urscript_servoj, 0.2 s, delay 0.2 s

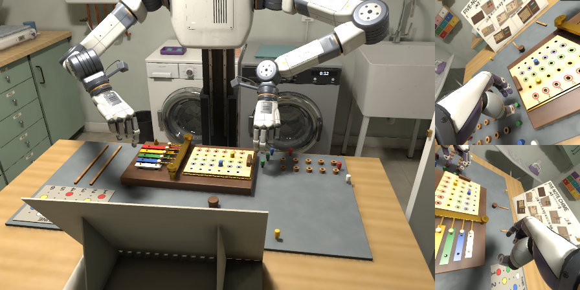R joints 39 41 -38 97 70 -70 -24, 558 -180 1022, 0 1 -100, 54 84 0, 30, tips 15 16 124, 15 77 125, 6 44 74, -10 40 66, -22 39 59. L joints 77 53 -122 130 14 -67 103, 413 186 940, 0 0 -100, -100 3 0, 24, tips 15 -27 125, 24 -66 126, 6 -67 125, -10 -40 66, -21 -39 60. Torso joints 842. Base. Camera 1417 181 1490, -87 -11 -48, -12 99 -2
servoj([0.6750, 0.7181, -0.6595, 1.6992, 1.2153, -1.2298, -0.4197]) # right
rq_move(176) # right
set_thumb([0.015, 0.016, 0.124]) # right
set_index([0.015, 0.077, 0.125]) # right
set_middle([0.006, 0.044, 0.074]) # right
set_ring([-0.010, 0.040, 0.066]) # right
set_little([-0.022, 0.039, 0.059]) # right
servoj([1.3444, 0.9254, -2.1313, 2.2622, 0.2364, -1.1757, 1.7921]) # left
rq_move(191) # left
set_thumb([0.015, -0.027, 0.125]) # left
set_index([0.024, -0.066, 0.126]) # left
set_middle([0.006, -0.067, 0.125]) # left
set_ring([-0.010, -0.040, 0.066]) # left
set_little([-0.021, -0.039, 0.060]) # left
set_torso([0.842])
set_base([0.000, 0.000, 0.0000])

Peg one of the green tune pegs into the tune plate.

servoj([0.6780, 0.7195, -0.6587, 1.7036, 1.2161, -1.2341, -0.4154]) # right
rq_move(177) # right
set_thumb([0.016, 0.016, 0.124]) # right
set_index([0.015, 0.078, 0.125]) # right
set_middle([0.006, 0.043, 0.073]) # right
set_little([-0.021, 0.039, 0.059]) # right
servoj([1.2581, 0.9107, -2.1650, 2.1653, 0.1229, -1.1105, 1.8469]) # left
rq_move(190) # left
set_middle([0.006, -0.066, 0.125]) # left
set_ring([-0.010, -0.041, 0.065]) # left
set_little([-0.021, -0.039, 0.059]) # left
set_torso([0.841])
set_base([0.000, 0.000, -0.0005])
